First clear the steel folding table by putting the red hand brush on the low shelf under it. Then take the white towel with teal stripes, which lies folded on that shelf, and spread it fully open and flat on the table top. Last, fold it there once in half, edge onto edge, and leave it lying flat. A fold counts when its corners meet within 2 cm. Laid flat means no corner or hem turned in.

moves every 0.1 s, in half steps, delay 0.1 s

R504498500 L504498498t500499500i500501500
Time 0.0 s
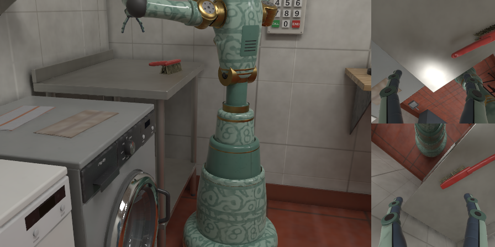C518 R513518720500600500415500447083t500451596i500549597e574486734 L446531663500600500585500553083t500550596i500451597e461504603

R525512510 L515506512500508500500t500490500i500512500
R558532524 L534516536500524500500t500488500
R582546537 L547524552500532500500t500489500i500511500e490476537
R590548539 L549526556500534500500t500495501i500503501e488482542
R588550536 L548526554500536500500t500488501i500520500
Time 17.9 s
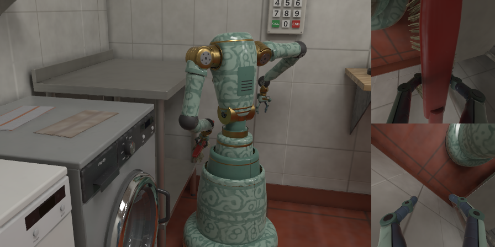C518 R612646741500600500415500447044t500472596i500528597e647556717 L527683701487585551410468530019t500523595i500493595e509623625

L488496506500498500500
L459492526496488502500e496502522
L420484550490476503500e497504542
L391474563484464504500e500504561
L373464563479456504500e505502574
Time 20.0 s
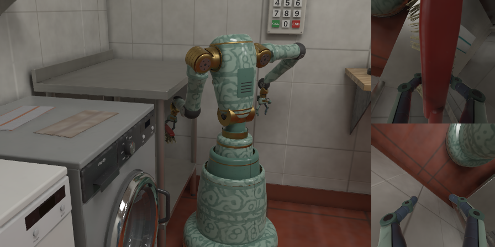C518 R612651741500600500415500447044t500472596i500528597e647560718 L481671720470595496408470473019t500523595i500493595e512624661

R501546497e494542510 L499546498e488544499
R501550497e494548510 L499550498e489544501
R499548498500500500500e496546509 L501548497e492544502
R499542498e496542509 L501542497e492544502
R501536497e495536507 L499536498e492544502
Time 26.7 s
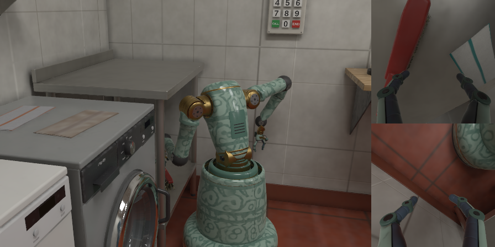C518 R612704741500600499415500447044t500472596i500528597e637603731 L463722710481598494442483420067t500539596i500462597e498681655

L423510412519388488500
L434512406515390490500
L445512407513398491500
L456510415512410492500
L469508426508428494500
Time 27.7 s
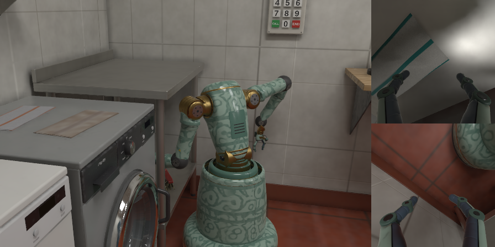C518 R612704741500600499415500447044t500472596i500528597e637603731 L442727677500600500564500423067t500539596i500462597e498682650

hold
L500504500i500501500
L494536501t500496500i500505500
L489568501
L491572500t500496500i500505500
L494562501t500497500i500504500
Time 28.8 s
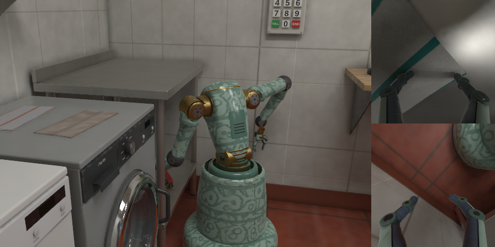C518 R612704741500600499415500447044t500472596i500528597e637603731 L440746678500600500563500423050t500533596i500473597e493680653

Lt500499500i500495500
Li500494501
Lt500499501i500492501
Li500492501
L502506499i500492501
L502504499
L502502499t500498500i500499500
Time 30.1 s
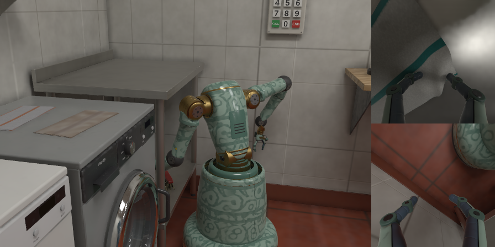C518 R612704741500600499415500447044t500472596i500528597e637603731 L440746678500600500563500423026t500521595i500484595e493680653

Lt500492499i500507498
Lt500502502i500496503
Lt500499501i500501501
Lt500501502i500495503
Lt500498500i500503500
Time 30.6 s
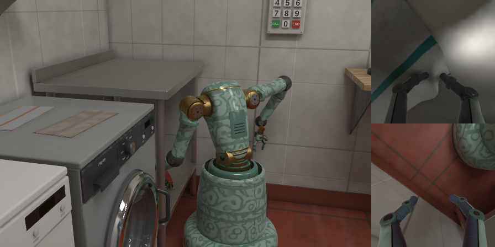C518 R612704741500600499415500447044t500472596i500528597e637603731 L440746678500600500563500423014t500514595i500489595e493680653

Lt500493498i500510497
hold
Lt500494499
Lt500496499i500506498
L499500498t500496500
Lt500496499
Li500506498
Lt500496499
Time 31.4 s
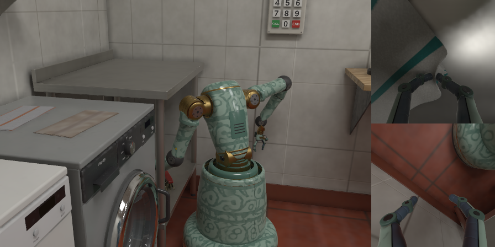C518 R612704741500600499415500447044t500472596i500528597e637603731 L440747677500600500563500423000t500507595i500497594e493680653

hold
Lt500495499
Li500507497
Lt500492497i500511495
Lt500484491i500522485
Lt500479486i500528477
Lt500479485i500528476
L502496499
L502474499
L500450500
L499440498
L500438500
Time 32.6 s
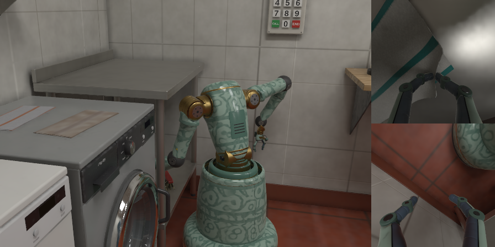C518 R612704741500600499415500447044t500472596i500528597e637603731 L440740678499600500563500423000t500507594i500497594e495681651

L502440499
L502440499
L499438498
L499444498
L500466500
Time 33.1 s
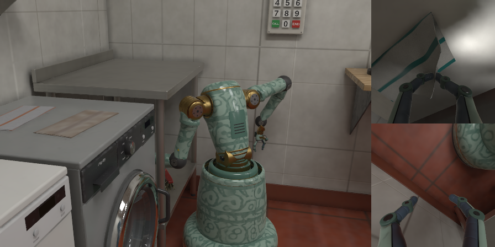C518 R612704741500600499415500447044t500472596i500528597e637603731 L440724677499600500563500423000t500506594i500497594e496681649

hold
hold
hold
Lt500480486
hold
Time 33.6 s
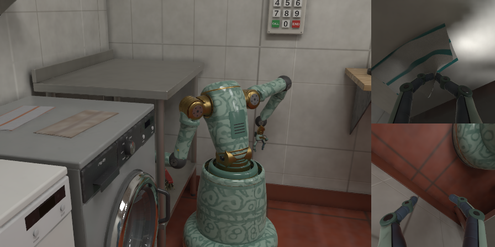C518 R612704741500600499415500447044t500472596i500528597e637603731 L440721678500600500563500423000t500506594i500498594e496681649

Li500526477
hold
hold
hold
hold
hold
hold
hold
hold
Lt500481487
hold
hold
hold
hold
hold
hold
hold
hold
hold
hold
hold
hold
Lt500481487
hold
hold
hold
hold
hold
hold
hold
Li500527476
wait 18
Le488498481
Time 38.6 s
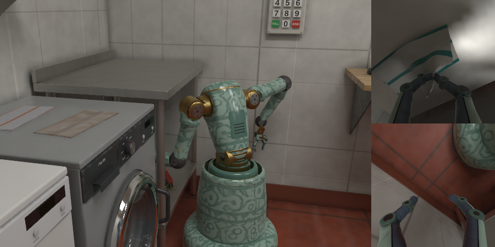C518 R612704741500600499415500447044t500472596i500528597e637603731 L440721678500600500563500423000t500504593i500498594e496681649

L499498503502502504500e485496472
L501494511506510512500
L501490520510516520500
L503490528513518525500
L505490531513520525500
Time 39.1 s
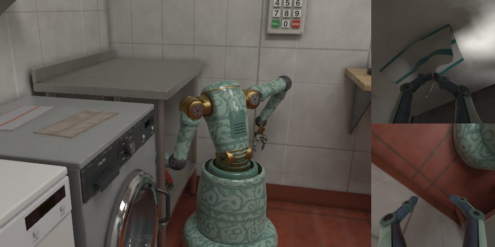C518 R612704741500600499415500447044t500472596i500528597e637603731 L440720681489599505556511418000t500504593i500498594e498682644

L510486533515520524500
L513484534515520524500
L515482537516520523500e514502479
L517480538518520522500e504498469
L522478538518518522500e500496466
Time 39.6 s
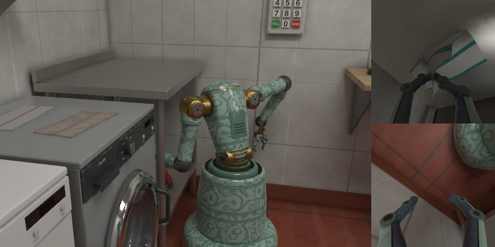C518 R612704741500600499415500447044t500472596i500528597e637603731 L442716691470593522536533413000t500505594i500498594e502682639

L526476538520518521500e502496470
L528472537519520519500t500480486
L531468538521520519500
L535468538523518518500e514498484
L533470533520516517500e510498484
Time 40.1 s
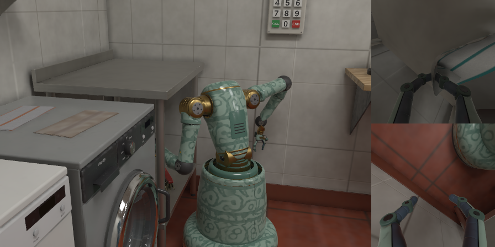C518 R612704741500600499415500447044t500472596i500528597e637603731 L450708702460580545513553416000t500505594i500499594e506682633

L518482518512510510500
hold
hold
L499498498
hold
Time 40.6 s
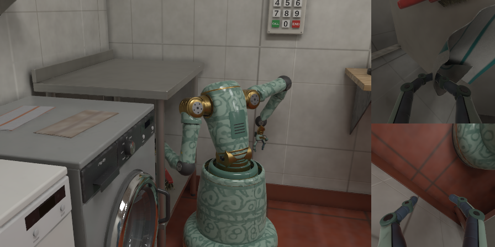C518 R612704741500600499415500447044t500472596i500528597e637603731 L453705706458574552505560420000t500505594i500499594e506681631

L499496498
R499490498e500494500 L499490498e496492500
R499480498503500501500e500484500 L500480500e492480497
R499470498e503474496 L500470500e489468497
R499462498e504468495 L499462498e488460495
R499454498e503460494 L499454498e488456495
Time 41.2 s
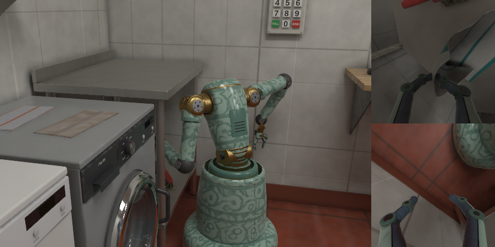C518 R612699741500600501415500447044t500472596i500528597e637597731 L453700706458574552505560420000t500505594i500499594e504675630

R501446497e502450495 L500446500501500502500e489456497
R502446499e503452494 L499448498e492456497
R500450500e505458493 L499452498e492456497
R499454498e505462493 L500454500e493456499
R499456498e507464492 L500456500e496456500
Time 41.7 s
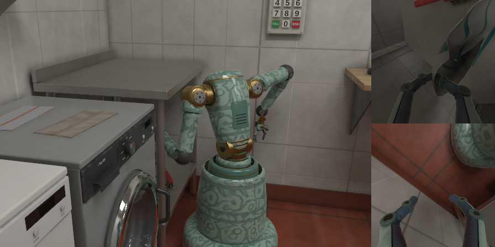C518 R612686741500600500415500447044t500472596i500528597e638585729 L453687706457573553504560420000t500505594i500499594e502663629

R501456497e507464492 L499456498e496456500
R501458497e509466491 L501458497e495456498
R499456498e507466492 L501458497e495456498
R499458498e507466492 L499458498e496456500
R501456497e507466492 L499458498e496456500
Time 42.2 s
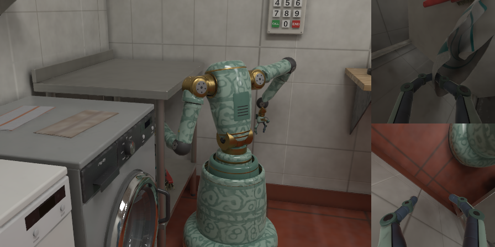C518 R612674741500600501415500447044t500472596i500528597e640575727 L453675706457573553504560420000t500505594i500499594e501652628

R501458497e509468491 L502460499e497456499
R499458498e509468491 L501458497e497456499
R499456498e507466492 L499456498e496456500
R501456497e507466492 L499458498e496456500
R501454497e507464492 L499456498e496456500
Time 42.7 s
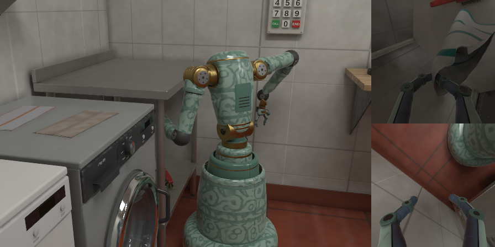C518 R612663741500600501415500447044t500472596i500528597e642565724 L453664706457573553504560420000t500505594i500499594e501640628

R499456498e507468492 L501458497e496456500
R499458498e507470492 L501460497e496456500
R501460497e507470492 L501460497e496456500
R501458497e507468492 L499458498499500498500e496456500
R499458498e507470492 L499460498e496456500
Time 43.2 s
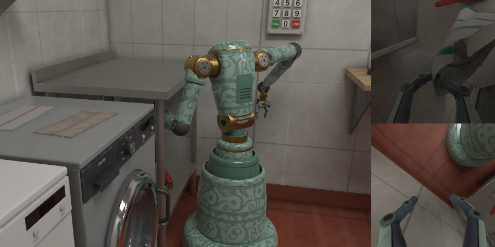C518 R612652741500600500415500447044t500472596i500528597e643556722 L453653706457574552505560420000t500505594i500499594e500628627

R499464498e509478491 L499466498e496456500
R501474497e507486492 L501476497e496462497
R501486497 L501486497e496476497
Le496492500
hold
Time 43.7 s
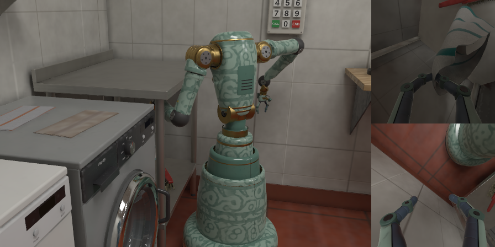C518 R612646741500600500415500447044t500472596i500528597e645552720 L453647705458574552505559420000t500505594i500499594e499620627

hold
hold
hold
hold
hold
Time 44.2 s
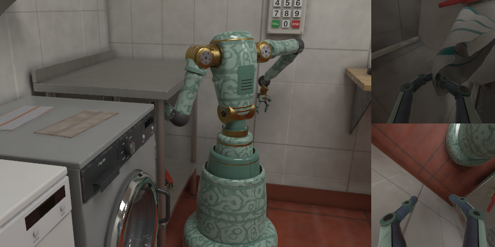C518 R612646741500600500415500447044t500472596i500528597e645552721 L453647706458574552505559420000t500505594i500499594e499620627

hold
hold
hold
hold
hold
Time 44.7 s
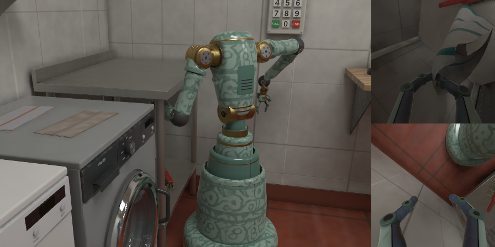C518 R612646741500600501415500447044t500472596i500528597e645552721 L453647706458574552505559420000t500505594i500499594e499620627

hold
hold
hold
hold
hold
